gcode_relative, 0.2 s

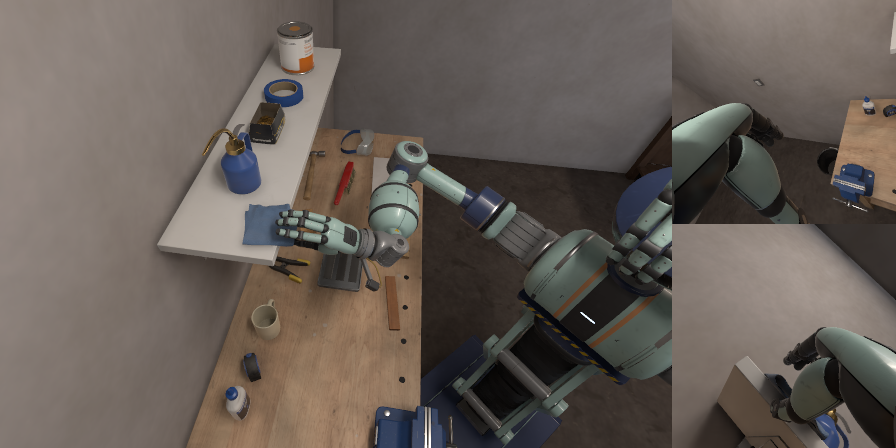R 579 -461 538, 69 -70 -18, 34 10 93, 53, tips 16 37 124, 22 103 125, 4 106 125, -13 107 121. L 313 -32 790, 0 0 -100, -100 0 0, 96, tips 15 12 123, 21 -106 124, 4 -106 125, -13 -107 122. Camera 784 -28 1144, -38 -52 -76, -81 59 0

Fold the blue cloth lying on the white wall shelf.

T1 G91 G1 X0.7 Y-0.5 Z0.2 A-6.8 B1.7 C4.3 S52.9
